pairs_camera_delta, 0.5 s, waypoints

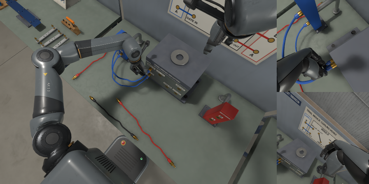R 209 -137 386, 0 34 94, 62 -73 27, 30, tips 17 24 124, 26 70 125, 6 70 125, -13 40 67. L 39 -115 821, 59 60 54, 55 18 -81, 1, tips 16 -37 124, 24 -56 126, 6 -53 125, -14 -42 56. Base. Camera 871, 0 -34 -94

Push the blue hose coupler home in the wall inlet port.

R: position x=+4 y=-3 z=+4 rotation rx=-0.2 ry=-0.2 rz=+0.1 grip=+1 thumb thumb_x=+0 thumb_y=+0 thumb_z=+0 index index_x=+0 index_y=+0 index_z=+0 middle middle_x=+0 middle_y=+0 middle_z=+0 ring ring_x=+0 ring_y=+0 ring_z=-1 | L: position x=-1 y=+2 z=-1 rotation rx=+0.6 ry=+0.5 rz=-0.8 grip=-1 thumb thumb_x=+6 thumb_y=-41 thumb_z=-22 index index_x=-2 index_y=+22 index_z=-10 middle middle_x=+0 middle_y=+19 middle_z=-12 ring ring_x=+0 ring_y=+0 ring_z=-1 | base forward=+0 left=+0 turn_left=-0.1
